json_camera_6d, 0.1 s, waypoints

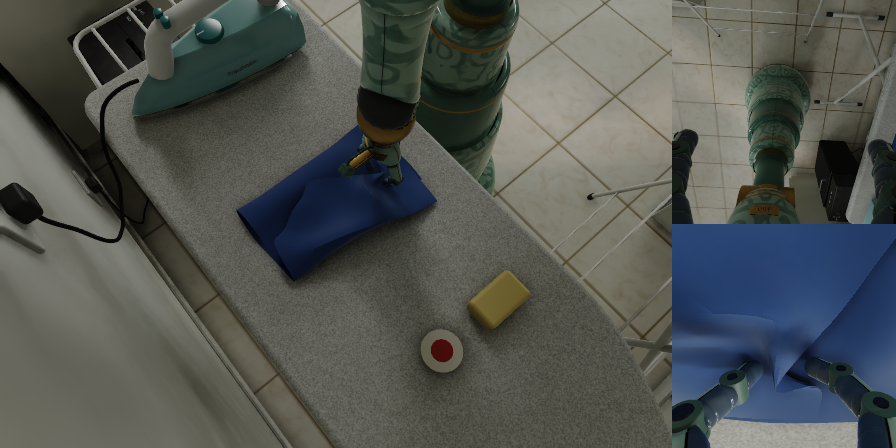R 59 -70 707, 1 37 93, -69 -67 28, 21, tips 0 -16 97, 0 16 97. L 466 -283 429, -1 35 94, -77 59 -23, 83, tips 0 50 96, 0 -49 97. Camera 1533, 1 -35 -94
{"right": {"position": [0.059, -0.070, 0.707], "rotation": [-0.724, 0.643, -0.250, -0.690, -0.668, 0.280], "gripper": 0.021, "thumb": [0.000, -0.016, 0.097], "index": [0.000, 0.016, 0.097]}, "left": {"position": [0.466, -0.283, 0.429], "rotation": [0.634, 0.726, -0.267, -0.773, 0.592, -0.226], "gripper": 0.083, "thumb": [0.000, 0.050, 0.096], "index": [0.000, -0.049, 0.097]}}

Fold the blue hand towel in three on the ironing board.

{"right": {"position": [0.058, -0.071, 0.706], "rotation": [-0.724, 0.643, -0.249, -0.690, -0.668, 0.280], "gripper": 0.022, "thumb": [0.000, -0.016, 0.097], "index": [0.000, 0.016, 0.097]}, "left": {"position": [0.465, -0.283, 0.429], "rotation": [0.634, 0.726, -0.267, -0.773, 0.592, -0.227], "gripper": 0.083, "thumb": [0.000, 0.050, 0.096], "index": [0.000, -0.049, 0.097]}}
